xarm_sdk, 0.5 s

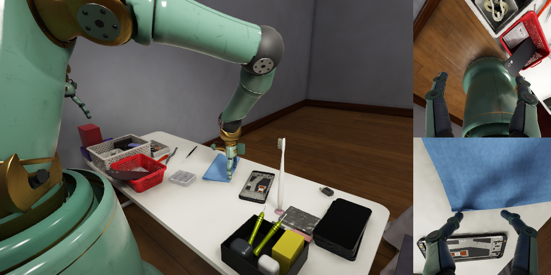R 363 -376 21, 9 -3 -100, 93 -35 9, 48, tips 0 -30 97, 0 29 97. L 354 82 232, 0 0 -100, 0 -100 0, 83, tips 0 50 96, 0 -49 97. Camera -278 -316 383, 93 2 -35, 0 -100 -6
right.set_servo_cartesian([362.7, -376.3, 20.7, 174.6, 0.1, 69.5])
right.set_gripper_position(490)
right.move_thumb(0.0, -30.0, 96.8)
right.move_index(0.0, 28.9, 96.9)
left.set_servo_cartesian([354.5, 82.0, 232.2, -179.9, 0.3, 0.0])
left.set_gripper_position(850)
left.move_thumb(0.0, 49.7, 96.4)
left.move_index(0.0, -49.3, 96.7)

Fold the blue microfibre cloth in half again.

right.set_servo_cartesian([398.9, -368.3, 43.2, 177.7, -0.1, 69.4])
right.set_gripper_position(489)
right.move_thumb(0.0, -30.3, 96.7)
right.move_index(0.0, 29.7, 96.7)
